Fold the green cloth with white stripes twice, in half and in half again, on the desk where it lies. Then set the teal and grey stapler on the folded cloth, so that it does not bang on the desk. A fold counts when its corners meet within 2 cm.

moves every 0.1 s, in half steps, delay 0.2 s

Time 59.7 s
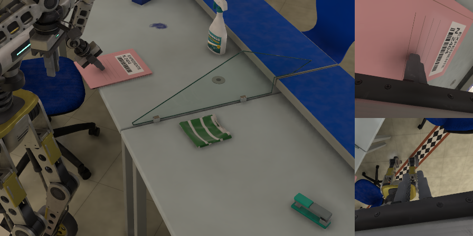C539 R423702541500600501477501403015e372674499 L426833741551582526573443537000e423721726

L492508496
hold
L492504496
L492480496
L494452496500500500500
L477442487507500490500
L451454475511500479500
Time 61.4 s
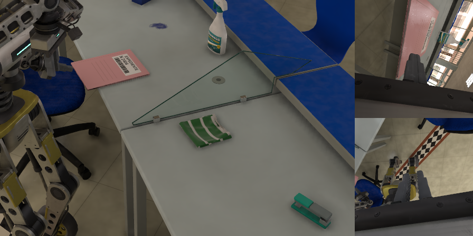C539 R423702541500600501477501403015e372674499 L396826725583537541533407517000e394755723

L500532502514500471500e435548458
L502528502512500475500e449546455
L508524503511498479500e467540458
L510518505509498485500
L508510504504500492500
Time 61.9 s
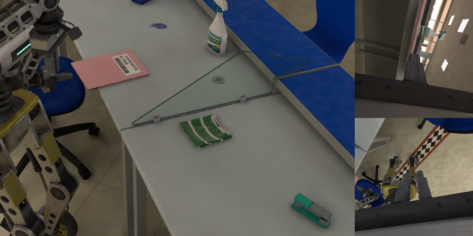C539 R423702541500600501477501403015e372674498 L396834726589507544506400503000e377767712

hold
hold
hold
L500500500500500500536
hold
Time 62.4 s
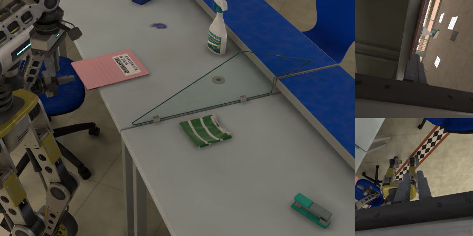C539 R423702541500600501477501403015e372674498 L398836726589500545500400500000e377769709

hold
Le492496501
L502500502
L514500507
L531500514e505490510
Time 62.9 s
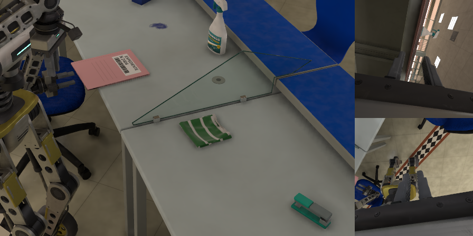C539 R423702541500600501477501403015e372674499 L398836726589500545500400500036e376769710

L539500517e501486512
L539500519e501486512
L539500519e505488510
L539500517e511492511
L533500514
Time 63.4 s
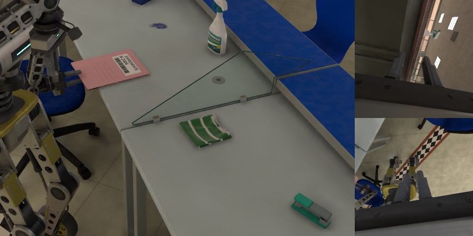C539 R423702541500600501477501403015e372674499 L407836731589500545500400500036e377766712

L527500512
L516500507
hold
hold
hold
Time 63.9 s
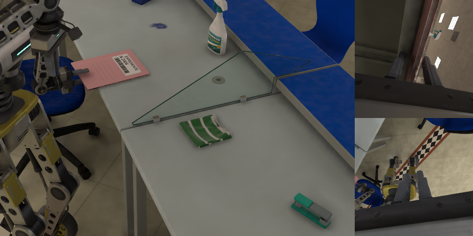C539 R423702541500600501477501403015e372674499 L413836733589500545500400500036e379765714

L500500502500500500464
hold
L500500500
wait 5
L500492500
L500476500500500498500
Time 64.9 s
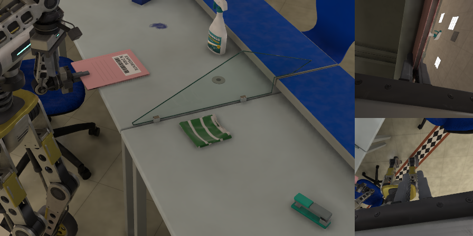C539 R423702541500600501477501403015e372674499 L413836733589500545500400500007e379765714

L500460500502500496500
L500454500502500494500
L500454500502500494500
L502454500504500494500
L500466500
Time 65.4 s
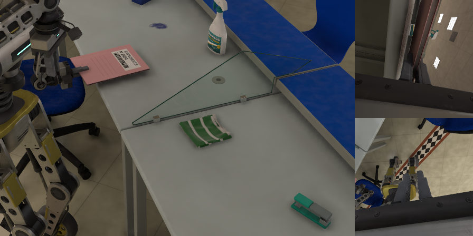C539 R423702541500600501477501403015e372674499 L413827733589499545499400500007e381758719

L500484500
hold
hold
L500500500500500496500
Le480498495
Le462492494
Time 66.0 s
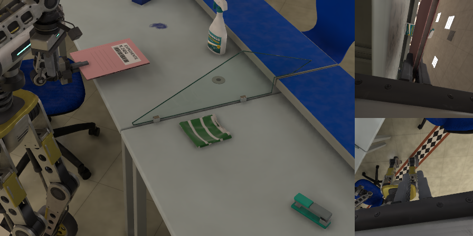C539 R423702541500600501477501403015e372674499 L413822733589497545498400499007e382756721

Le452488493
Le449490489
Le447492485
Le447494481
Le445496476
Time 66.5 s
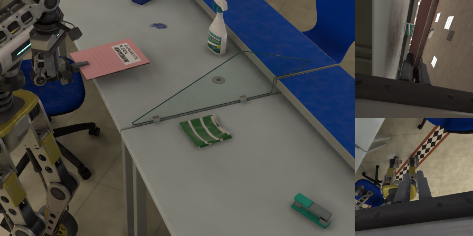C539 R423702541500600501477501403015e372674499 L413823733589497545497400499007e370753719

Le450498475
Le450500471
Le450502467
Le452504463
L498498500502500498500e455506459
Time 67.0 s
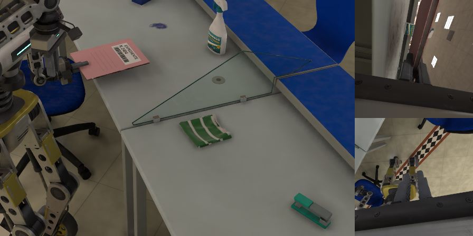C539 R423702541500600501477501403015e372674499 L413823733589497545497400499007e357753712

Le455510453
Le457512449
Le463514450
Le469516450
Le473518450
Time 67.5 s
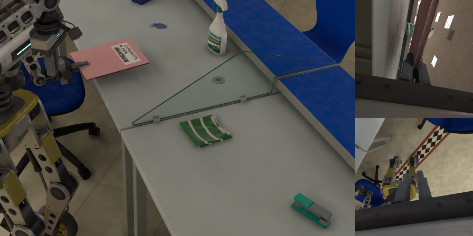C539 R423702541500600501477501403015e372674499 L413822733589497545497400499007e345755700

L500498500e477518448
Le481520447
Le485522447
L508492499e489518457
L530474498502502496500e493506480
